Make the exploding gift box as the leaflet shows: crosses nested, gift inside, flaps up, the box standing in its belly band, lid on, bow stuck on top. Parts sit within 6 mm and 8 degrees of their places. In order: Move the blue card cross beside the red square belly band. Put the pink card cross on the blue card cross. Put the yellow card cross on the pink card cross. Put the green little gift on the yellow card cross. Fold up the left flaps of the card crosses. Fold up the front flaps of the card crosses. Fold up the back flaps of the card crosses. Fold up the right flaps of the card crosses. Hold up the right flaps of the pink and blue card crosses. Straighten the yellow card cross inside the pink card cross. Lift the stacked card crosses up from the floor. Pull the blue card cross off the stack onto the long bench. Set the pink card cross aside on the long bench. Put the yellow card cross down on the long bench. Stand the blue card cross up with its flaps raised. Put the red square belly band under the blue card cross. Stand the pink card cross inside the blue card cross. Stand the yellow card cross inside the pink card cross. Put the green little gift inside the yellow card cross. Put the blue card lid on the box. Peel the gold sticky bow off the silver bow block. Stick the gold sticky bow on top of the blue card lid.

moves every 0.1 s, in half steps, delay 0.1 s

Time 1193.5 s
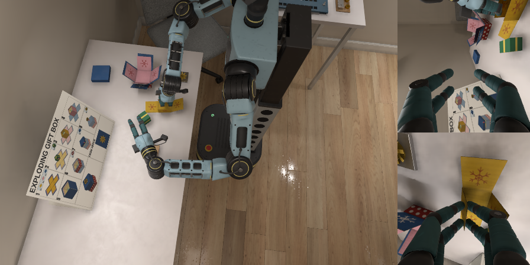C569 R465818416478595520513523403000t518494631i519511631m481508631r481493632e492747478 L442782367456519588503598480035t518526631i519474631m481474631r481526631e542766322

Rt500511495i500482492m500485492r500514491
Rt500515493i500477488m500479487r500521487
hold
Ri500479489m500481489r500519489
R502496502t500513493
R502484502
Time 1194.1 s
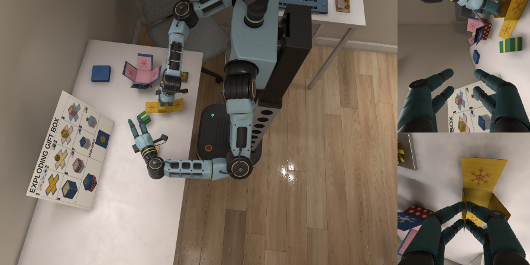C569 R465818416478595520513523403000t519497630i519508631m481506630r481495630e492747478 L442782367456519588503598480035t518526631i519474631m481474631r481526631e542766322

R500470502
R500446502e491472505
R499428504500502500500
R495416507498506500500
R491414511496510501500
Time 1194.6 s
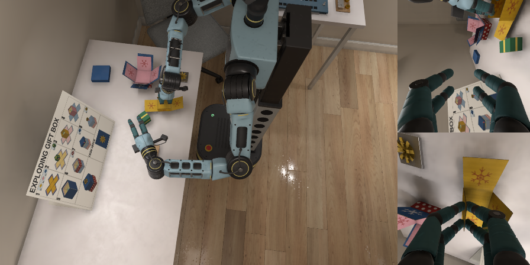C569 R465811416478595519513523403000t519497630i519508631m481506630r481495630e491744479 L442782367456519588503598480035t518526631i519474631m481474631r481526631e542766322

R486414514496514499500
R484416516496516499500
R482418519496516499500
R482420519496516501500
R477426525496520501500
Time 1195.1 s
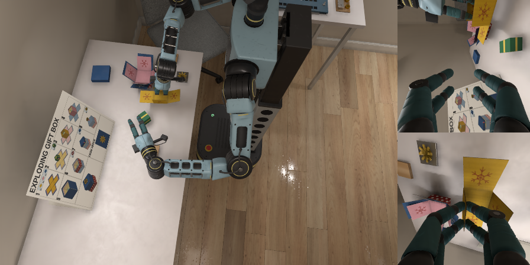C569 R462794418480596518504519402000t519497630i519508631m481506630r481495630e488737483 L442782367456519588503598480035t518526631i519474631m481474631r481526631e542766322

R474434530496524501500e492468517
R469444537496530501500
R464454543496536501500
R460460548496540501500
R460462550496540501500e497474525
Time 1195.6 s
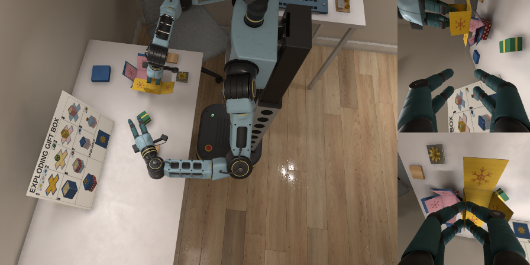C569 R456781424483597518487516402000t519497630i519508631m481506630r481495630e487731488 L442782367456519588503598480035t518526631i519474631m481474631r481526631e542766322

R460464548496540503500t500514492i500478488r500518490e497464523
R458464548496540503500
R460470548496540503500
R462476548496540503500
R464484545498540502500
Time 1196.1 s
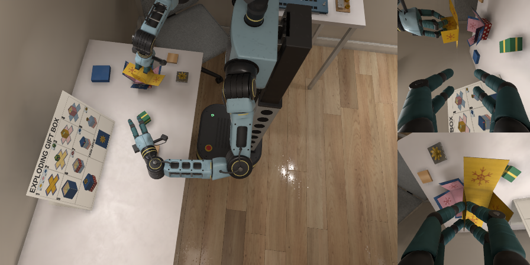C569 R447774434488597520459513410000t519497630i519508631m481506630r481495630e486726493 L442782367456519588503598480035t518526631i519474631m481474631r481526631e542765322

R466488543498540502500
R467492541500542502500
R467494541500540502500
R469498539500536502500
R472498534498532502500
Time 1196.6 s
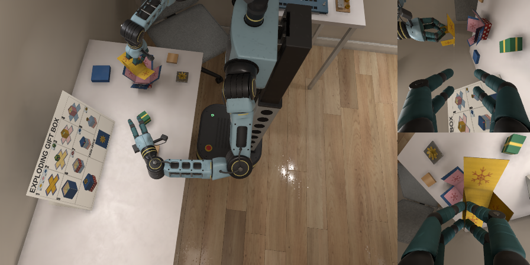C569 R440771443493597522435512425000t519497630i519508631m481506630r481495630e486725494 L442782367456519588503598480035t518526631i519474631m481474631r481526631e542765322

R479498527498526502500
R487498520498518502500
R493498511500510502500
hold
hold
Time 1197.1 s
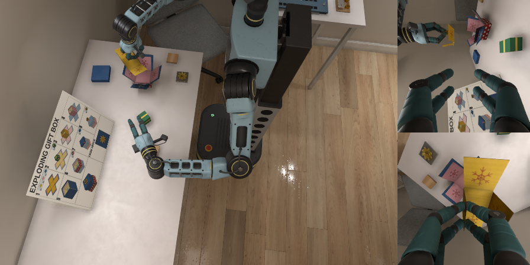C569 R435771448496598522423511438000t519497630i519508631m481506630r481495630e486725494 L442782367456519588503598480035t518526631i519474631m481474631r481526631e542765322

R502498502500500500500i500478487m500482490r500517491
hold
hold
L501496506500500502500
L498490518505498509500
L492476545511494523500e501516508
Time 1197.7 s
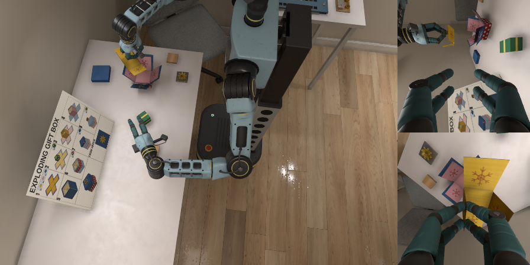C569 R435771448496597522422511438000t519497630i519508631m481506630r481495630e486725494 L442782367456519588502598480035t518526631i519474631m481474631r481526631e542765322

Re500494498 L484458575519486538500e506520513
L480442602527476547500e510522517
R503498504 L479432616531462548500e516528526
L486436619532450540500e521532534
L496452618525442523500e525534539
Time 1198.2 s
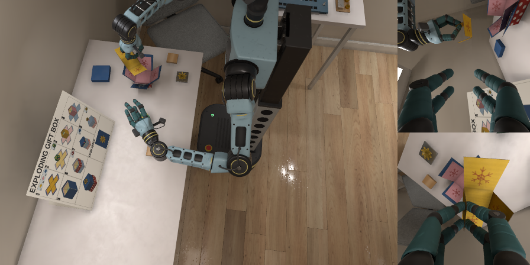C569 R435771448496597522422511438000t519497630i519508631m481506630r481495630e486724494 L437772384442491581477597494035t518526631i519474631m481474631r481526631e543769325

L511480613516442500500e528534543
L532508615503452477500
L554532618491468463500e528528541
L572540615482488456500e523522535
L581538606478502459500
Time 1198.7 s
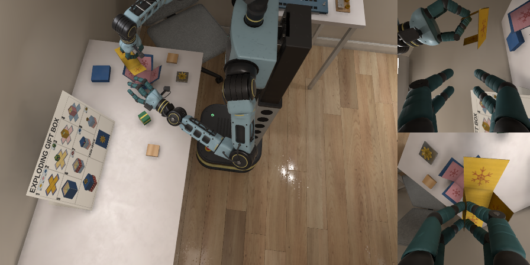C569 R435771448496597522422511438000t519497630i519508631m481506630r481495630e486724494 L440770407418491556484598493035t518526631i519474631m481474631r481526631e549776333

L574530585481512466500e511510519
Rt500515492i500477487r500516492 L554518557487512480500
hold
hold
hold
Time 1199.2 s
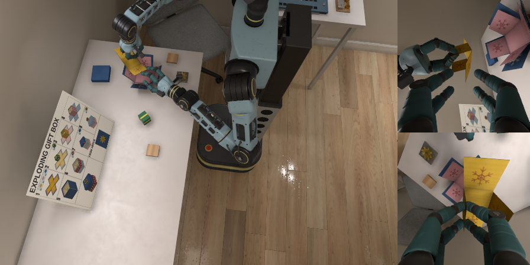C569 R435771448496597522422511438000t519497630i519508631m481506630r481494630e486724494 L452776421420511559502599483035t518526631i519474631m481474631r481526631e552779338

hold
L499500506495500497500t500496500i500505500m500506500r500495500
L491502511491500493500
L484502516486500490500t500496500r500495500
L476504519482500488500t500496500i500505500m500504500r500495500
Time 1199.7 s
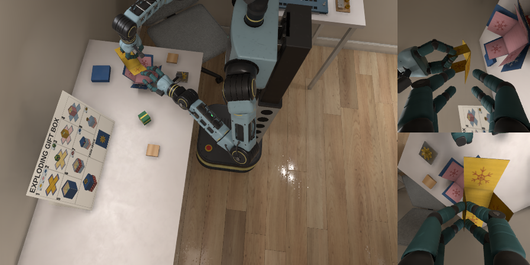C569 R435771448496597522422511438000t519497630i519508631m481506630r481494630e486724494 L451776422421515559504598480028t518522631i519478631m481478631r481522631e550779338

L473504522480498487500t500499500i500503499m500504499r500496499
L473504524480498485500t500494498i500510497m500511496r500489496
Rt500515491m500483491 L475504522480498487500t500498500i500504499m500505499r500496499
L478504519482498488500t500493498i500510497m500510497r500490497
L484504516486500490500t500500501i500500501m500499501r500500501
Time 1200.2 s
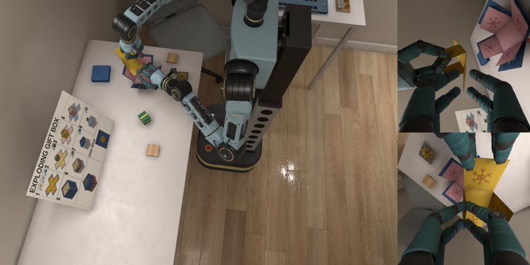C569 R435771448496597522422511438000t519497630i519508631m481506630r481494630e486724494 L445778426422530555513594467015t518517630i519486629m481487629r481514629e539782341

L489502512491500493500t500502501i500495502m500494502r500505502
L495500507493500495500
hold
hold
L502498502500500500500
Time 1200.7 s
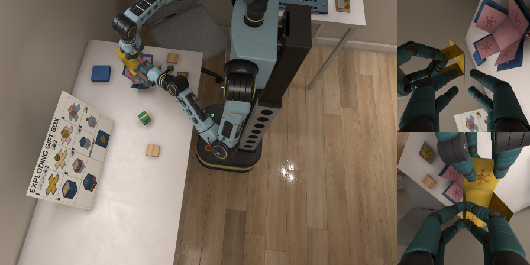C569 R435771448496597522422511438000t519497630i519508631m481506630r481494630e486724494 L443778427424537553517591462020t518518631i519482631m481482631r481517631e532783344

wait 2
Lt500496500i500505500m500505500r500495500
hold
Lt500495500i500505500m500505500r500495500
Lt500495500i500505500m500505500r500495500
Lt500495500i500505500m500505500r500495500
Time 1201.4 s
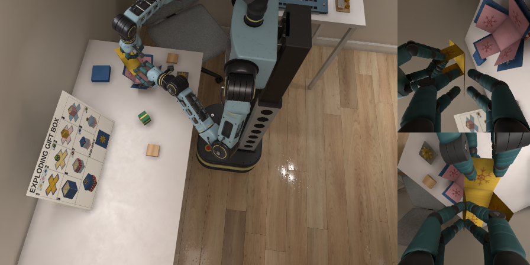C569 R435771448496597522422511438000t519497630i519508631m481506630r481494630e486724494 L443778427424537553517591462011t518514631i519487631m481487631r481513631e532783344

Lt500495500i500505500m500505500r500495500
Lt500495500i500505500m500505500r500495500
Lt500495500i500505500m500505500r500495500
Lt500498500i500503499m500504499r500497499
Ri500476486r500515493 Lt500494496i500511494m500512494r500489494
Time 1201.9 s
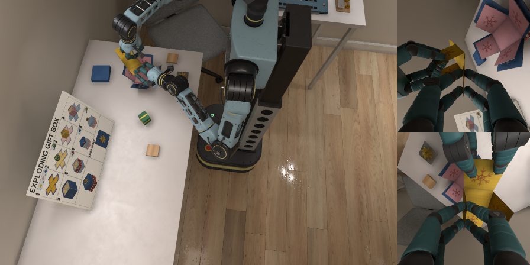C569 R435771448496597522422511438000t519497630i519508631m481506630r481494630e486724494 L443778427424537553517591462000t518507631i519492632m481492632r481507632e532783344

Lt500489493i500519489m500519489r500481489
Lt500487492i500520488m500521487r500479487
Li500519489m500520488r500480488
Lt500488494
hold
R505498503497500505500
R507498505493500511500
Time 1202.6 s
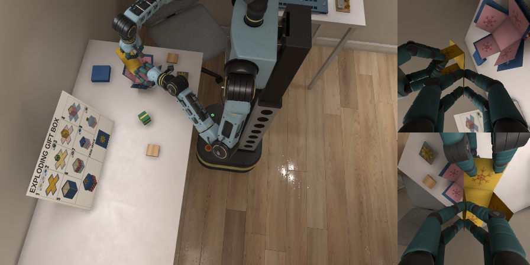C569 R435771448496597522422511438000t519497630i519508631m481506630r481494631e486724494 L443778427424537553517591462000t518506630i519494630m481494630r481505630e532783344

R511498509488500518500
R515498510485500522500
R518500512481500527500
R520500513480500529500
R520502513480500529500
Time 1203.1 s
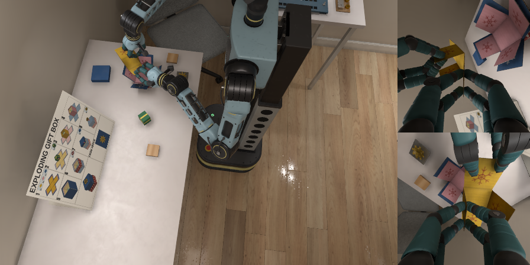C569 R437771449484598514422497438000t519497630i519508631m481506630r481494631e487726504 L443778427424537553517591462000t518506630i519494630m481494630r481505630e532783344

R520502513479500527500
R520504511479500527500
R518504512480500529500
R518506512482500529500
R518506512482500529500
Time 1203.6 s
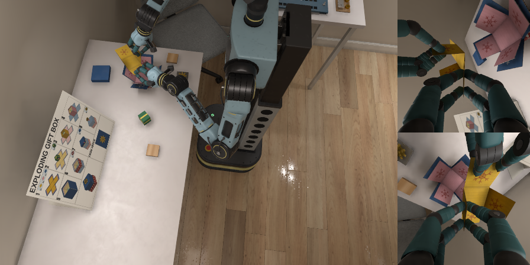C569 R440772451464593500425472440000t519497630i519508631m481506630r481494631e492730519 L443778427424537553517591462000t518506630i519494630m481494630r481505630e532783344

R517508510481500527500
R517508510479500527500
R517508510480500529500
R517510510480500529500t500515491i500476485m500484492
R515510508480500529500
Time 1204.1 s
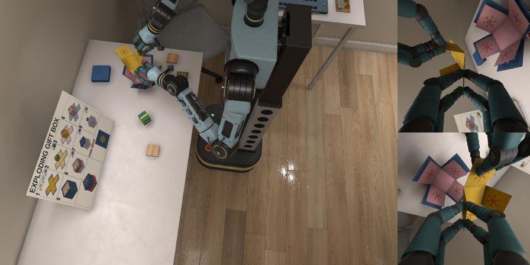C569 R442773453446584488433449446000t519497630i519508631m481506630r481494631e500735530 L443778427424537553517591462000t518506630i519494630m481494630r481505630e532783344

R515512508480500529500
R513512508480500529500
R513514508482500529500e543524534
R513512506482500529500
R513512506480500529500
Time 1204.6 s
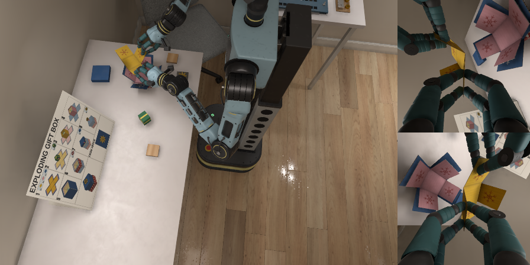C569 R445775454431568477446430454000t519498629i519508630m481506631r481494631e508741538 L443778427424537553517591462000t518506630i519494630m481494630r481505630e532783344

R513514506480500529500
R511514507480500529500
R511516507480500531500
R511516505480500531500
R511518505480500531500
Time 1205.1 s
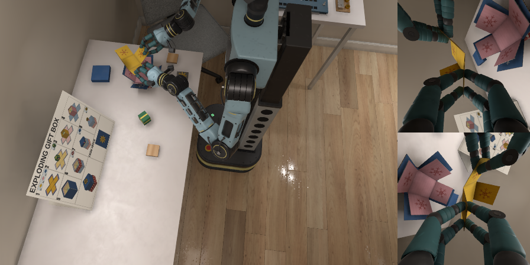C569 R446778456418549469461414466000t519498629i519508631m481506631r481495631e518747543 L443778427424537553517591462000t518506630i519494630m481494630r481505630e532783344

R509516505482500529500
R506516503483500526500
R506514503485500524500
R506512501488500518500 Lt500489495m500520488
R506508501492500513500
